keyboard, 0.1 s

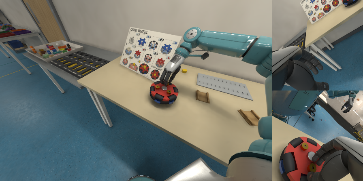R 172 309 385, -3 100 -2, -83 -3 -56, 27, tips 15 26 124, 24 68 126, 6 68 126. L -428 233 8, 0 100 0, -22 0 -98, 31, tips 15 -24 125, 24 -70 126, 6 -70 125. Base. Head -23 44. Camera 405, 0 70 72, 100 0 0

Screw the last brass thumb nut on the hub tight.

R> q11 L> x1
